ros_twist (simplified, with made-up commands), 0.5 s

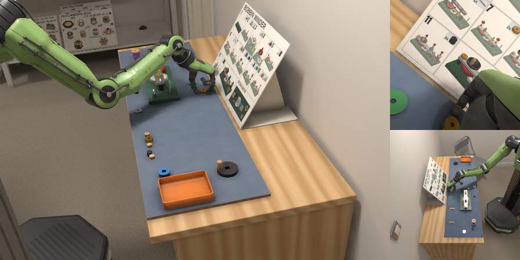R 635 -333 24, 0 0 -100, 87 -48 0, 23, tips 15 21 124, 15 74 126, 7 44 74, -10 40 66. Base. Camera -373 -1304 780, 58 60 -55, 68 -73 -6

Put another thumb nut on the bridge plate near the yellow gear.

twist: {linear: {x: 0.000, y: 0.000, z: 0.000}, angular: {x: 0.00, y: 0.00, z: 0.00}}
gripper: {position: 0.011}
thumb: {thumb_x: 0.001, thumb_y: 0.017, thumb_z: 0.000}
index: {index_x: 0.000, index_y: -0.019, index_z: 0.000}
middle: {middle_x: 0.000, middle_y: 0.000, middle_z: 0.000}
ring: {ring_x: 0.000, ring_y: 0.000, ring_z: 0.000}
cmd_vel: {linear: {x: 0.000, y: 0.000}, angular: {z: 0.000}}
